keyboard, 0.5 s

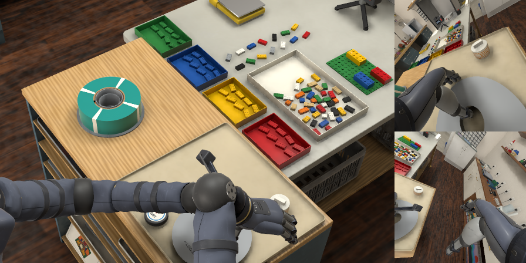R 145 1052 683, 0 100 0, 95 0 30, 96, tips 15 -12 123, 21 106 124, 4 106 125, -13 107 122, -28 104 102. L 100 1337 925, 5 100 0, -46 3 -89, 85, tips 15 3 125, 21 -97 126, 4 -98 125, -12 -98 121, -28 -98 105. Camera 2218, 2 74 67, 100 -3 0

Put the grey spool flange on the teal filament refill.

L> a1 f1 w3 l2 thumb 0 3 0 little 0 0 1
